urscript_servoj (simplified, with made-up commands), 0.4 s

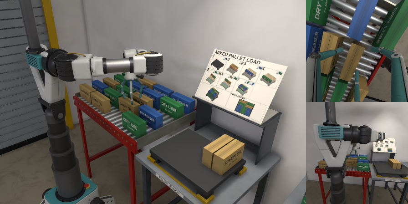R joints 93 47 -101 106 -92 81 75, 468 -150 958, 1 -1 -100, -96 28 -1, 102, tips 0 -58 200, 50 28 200, -50 29 199. Torso joints 418. Base. Camera -514 -1198 1674, 67 59 -46, 66 -75 0
servoj([1.6145, 0.8159, -1.7575, 1.8466, -1.6122, 1.4120, 1.3164])
rq_move(106)
set_thumb([0.000, -0.058, 0.200])
set_index([0.050, 0.028, 0.200])
set_middle([-0.050, 0.029, 0.199])
set_torso([0.418])
set_base([0.000, 0.000, 0.0000])

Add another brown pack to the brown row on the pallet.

servoj([1.6215, 0.6923, -1.7675, 1.8188, -1.6018, 1.3897, 1.2603])
rq_move(105)
set_thumb([0.000, -0.057, 0.200])
set_index([0.050, 0.029, 0.200])
set_torso([0.417])
set_base([0.000, 0.000, 0.0001])
